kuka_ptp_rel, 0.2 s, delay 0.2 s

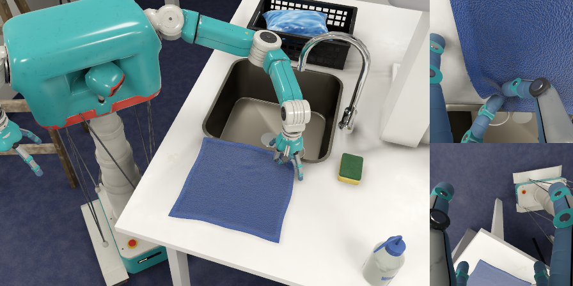R joints 87 73 -53 117 112 -105 -58, 369 -261 1164, -1 0 -100, -59 81 0, 126, tips 0 -73 123, 72 0 123, 0 72 123, -72 0 123. L joints 48 65 -45 78 -102 88 -70, 499 462 910, 0 -1 -100, 3 -100 1, 2, tips 0 10 119, 80 0 119, 0 -5 116, -81 0 119. Torso joints 481. Camera 1139 -107 1923, -60 29 -75, 45 90 0

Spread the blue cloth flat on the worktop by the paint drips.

L: PTP_REL {A1 0.02, A2 -0.03, A3 -0.01, A4 -0.07, A5 0.00, A6 0.00, A7 -0.04}
L: GRIP(0.0)
L: SET_thumb({thumb_x 0.0, thumb_y 4.2, thumb_z 3.4})
L: SET_index({index_x -1.9, index_y 0.0, index_z 1.5})
L: SET_middle({middle_x 0.0, middle_y -6.6, middle_z 5.7})
